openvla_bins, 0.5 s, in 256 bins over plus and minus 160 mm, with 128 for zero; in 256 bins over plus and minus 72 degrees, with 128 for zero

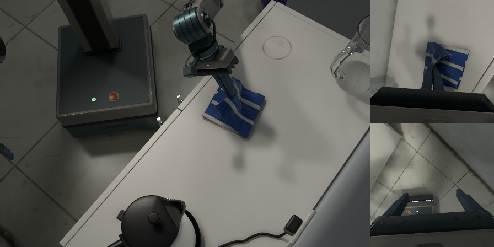R -595 108 1269, 9 41 91, -99 13 4, 110. L 115 -87 1074, 49 67 57, -73 -5 68, 2. Camera 1839, -9 -41 -91

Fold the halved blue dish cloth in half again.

128 128 128 128 128 128 255 120 131 146 127 130 127 0
